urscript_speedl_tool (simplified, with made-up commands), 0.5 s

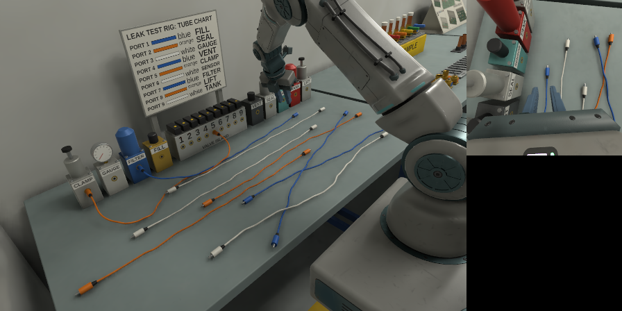R 134 412 1016, 25 91 34, 79 0 -61, 23. Base. Camera 1353, -6 52 85, 99 12 0

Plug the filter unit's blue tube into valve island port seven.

speedl(in_tool([0.040, 0.016, 0.127, -0.05, -0.01, 0.08]), a=5)
rq_move(201)
set_base([0.000, 0.000, 0.000])
